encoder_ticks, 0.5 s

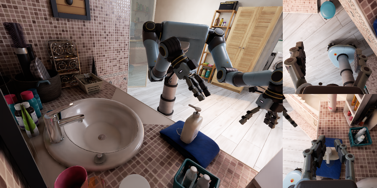R joints 44 -9 93 25 -94 -32, 646 -55 241, 53 56 -64, 73 -68 0, 22. L joints 53 0 63 0 -115 0, 615 241 105, -1 0 -100, 0 -100 0, 104. Torso joints 450. Camera 1065 -303 458, -88 4 -47, 0 100 9
2543,1943,3104,2333,977,1682,22,2655,2048,2767,2048,737,2048,104,450

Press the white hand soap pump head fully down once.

2600,1957,3146,2357,905,1733,104,2655,2048,2766,2048,738,2048,104,450
